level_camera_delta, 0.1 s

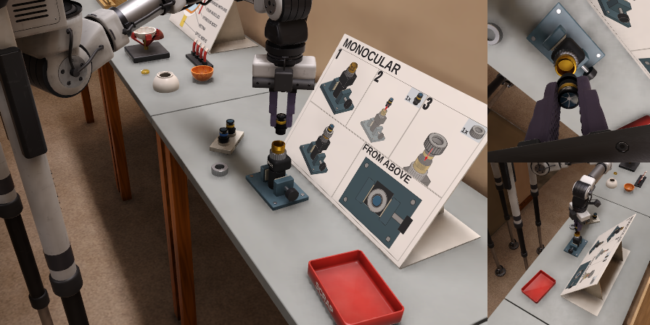R 74 445 844, 0 100 0, 100 0 -8, 18. Base. Camera 613, 0 54 84, 100 -1 0

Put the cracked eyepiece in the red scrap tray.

R506499483500500500482
